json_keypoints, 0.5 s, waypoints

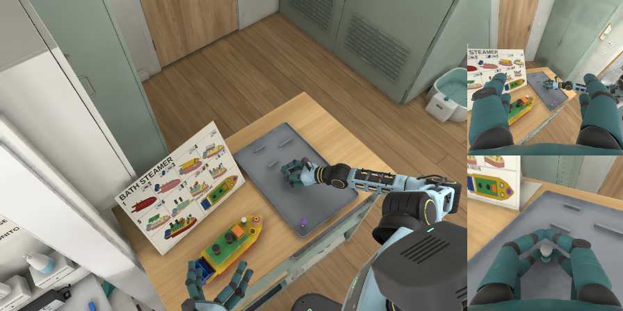R 429 -434 47, 87 2 -50, 3 -100 0, 0, tips 19 -5 131, 19 6 131, -19 16 131, -19 -13 131. L 415 73 423, 25 -95 -18, -87 -30 38, 112, tips 19 66 131, 19 -66 131, -19 -66 131, -19 66 131. Base. Camera 254 215 1241, 28 -45 -85, -89 -45 -6
{"right": {"points": [325.1, -437.0, 107.4, 428.7, -424.2, 47.5, 429.3, -444.2, 47.5], "thumb": [18.6, -4.8, 130.5], "index": [18.6, 6.1, 130.8], "middle": [-18.6, 16.1, 130.8], "ring": [-18.6, -12.8, 130.6]}, "left": {"points": [385.3, 186.6, 444.7, 357.8, 52.6, 448.0, 472.9, 92.4, 398.0], "thumb": [18.6, 66.1, 131.0], "index": [18.6, -66.2, 131.0], "middle": [-18.6, -66.2, 131.0], "ring": [-18.6, 66.2, 131.0]}, "base": [0.0, 0.0, 0.000]}

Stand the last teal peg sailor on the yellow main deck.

{"right": {"points": [327.6, -419.0, 140.8, 430.0, -398.9, 80.7, 431.9, -418.8, 80.6], "thumb": [18.6, 4.3, 126.0], "index": [18.6, -8.0, 123.3], "middle": [-18.6, 2.1, 125.2], "ring": [-18.6, 0.2, 124.3]}, "left": {"points": [385.4, 186.8, 444.5, 357.8, 52.7, 447.8, 473.1, 92.5, 398.0]}, "base": [-0.1, 0.2, 0.000]}
